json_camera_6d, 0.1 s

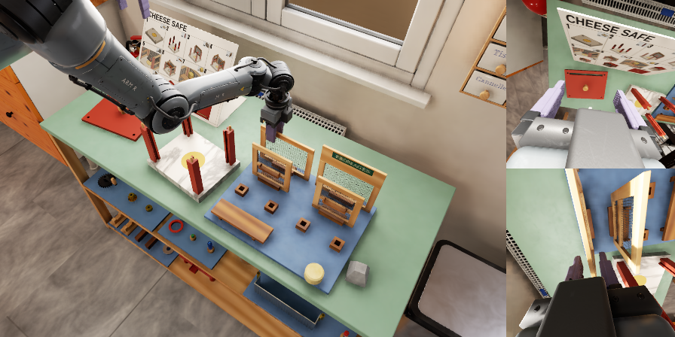R 66 -107 1136, 0 62 78, -57 65 -51, 33. L -391 -526 1227, 0 62 79, 84 43 -34, 94. Base. Camera 978, 0 -62 -79
{"right": {"position": [0.066, -0.107, 1.136], "rotation": [0.825, 0.443, -0.352, -0.566, 0.646, -0.512], "gripper": 0.033}, "left": {"position": [-0.391, -0.526, 1.227], "rotation": [0.549, -0.657, 0.516, 0.836, 0.430, -0.341], "gripper": 0.094}, "base": [0.000, 0.000, 0.000]}

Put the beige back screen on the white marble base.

{"right": {"position": [0.066, -0.107, 1.135], "rotation": [0.824, 0.444, -0.352, -0.567, 0.645, -0.513], "gripper": 0.030}, "left": {"position": [-0.391, -0.526, 1.227], "rotation": [0.549, -0.657, 0.516, 0.836, 0.430, -0.342], "gripper": 0.094}, "base": [0.000, 0.000, 0.000]}
